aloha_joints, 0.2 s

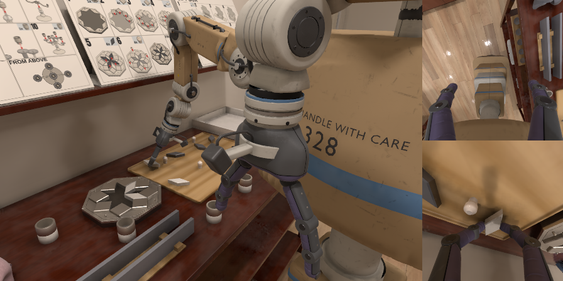R joints 8 111 -105 103 28 -10 39, 86 -703 788, 33 -31 -89, 69 73 0, 24, tips 0 -21 146, 0 20 147. L joints 125 -14 -89 87 -84 32 -77, 284 -32 1032, 0 0 -100, 0 -100 0, 126, tips 0 75 146, 0 -74 147. Torso joints 468. Base. Camera 513 140 1276, -59 -70 -40, -77 64 1
[2.174, -0.251, -1.549, 1.518, -1.464, 0.560, -1.335, 1.00, 0.000, 0.075, 0.146, 0.000, -0.074, 0.147, 0.148, 1.929, -1.827, 1.791, 0.489, -0.167, 0.680, 0.19, 0.000, -0.021, 0.146, 0.000, 0.020, 0.147, 0.468, 0.000, 0.000, 0.000]

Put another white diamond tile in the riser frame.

[2.174, -0.251, -1.549, 1.518, -1.464, 0.560, -1.335, 1.00, 0.000, 0.075, 0.146, 0.000, -0.074, 0.147, 0.143, 1.973, -1.818, 1.821, 0.483, -0.151, 0.679, 0.08, 0.000, -0.014, 0.144, 0.000, 0.010, 0.143, 0.468, 0.000, 0.000, 0.000]
